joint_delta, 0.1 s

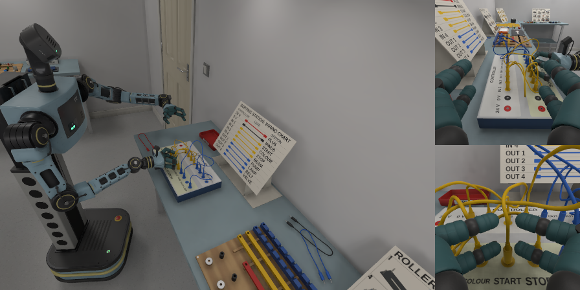R joints 6 10 -38 98 -43 -18 144, 564 14 102, 91 41 -7, 41 -91 0, 15, tips 19 -16 109, 19 16 109, -19 15 109, -19 -15 109. L joints 19 55 -19 84 142 -61 2, 546 251 198, 41 -91 -7, -91 -41 0, 84, tips 19 50 131, 19 -50 131, -19 -50 131, -19 50 131. Torso joints 690. Base. Camera 612 -935 862, 13 81 -58, 99 -10 9

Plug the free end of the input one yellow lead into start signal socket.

R491507500514502497498531t500480510i500521513m500522513r500478513 L499500500501500501500499t500498500i500503500m500503500r500497500
